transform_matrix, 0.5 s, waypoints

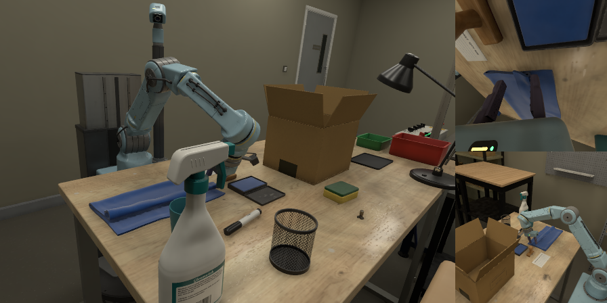R 585 16 31, -37 1 -93, 93 -2 -37, 43. Base. Camera 1140 -496 379, -68 66 -31, 68 73 7
matrix: 0.020 0.929 -0.370 0.585 1.000 -0.018 0.009 0.016 0.002 -0.370 -0.929 0.031; gripper: 0.043
base: 0.000 0.000 0.000

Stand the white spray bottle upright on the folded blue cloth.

matrix: 0.073 0.990 -0.118 0.617 0.997 -0.069 0.032 0.007 0.023 -0.120 -0.993 0.086
base: 0.000 0.001 0.000
